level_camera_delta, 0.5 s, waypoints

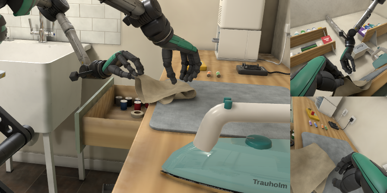R 100 218 858, 13 99 9, 80 -16 57, 18, tips 15 30 124, 21 63 125, 4 63 125, -13 64 121, -28 66 109. L -22 238 965, 75 33 -58, -25 95 21, 0, tips 14 -38 126, 22 -49 125, 3 -50 126, -12 -47 121, -28 -49 109. Camera 471, 1 31 95, 100 -3 0

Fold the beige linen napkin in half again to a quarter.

R505505568512499484501t500500500i500500500m500500500r500500500l500500500 L493522512502502503501t503478492i498512495m501506497r500500500
